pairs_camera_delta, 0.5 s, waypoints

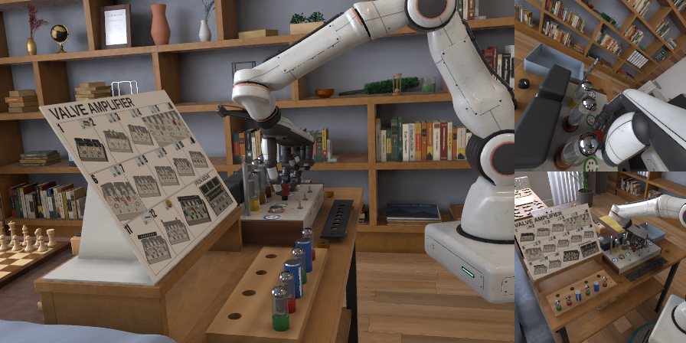R 71 35 1324, 6 98 20, 62 -19 76, 18, tips 21 43 177, 34 82 178, 9 83 178, -14 57 94, -30 56 84. Base. Camera 1178, -6 -98 -20

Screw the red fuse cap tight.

position x=+0 y=-1 z=-1 grip=-18 thumb thumb_x=+2 thumb_y=+27 thumb_z=-9 index index_x=-3 index_y=-14 index_z=-6 middle middle_x=-1 middle_y=-12 middle_z=-6 ring ring_x=+0 ring_y=+0 ring_z=-9 little little_x=+1 little_y=+1 little_z=-7 | base forward=+0 left=+0 turn_left=+0.0
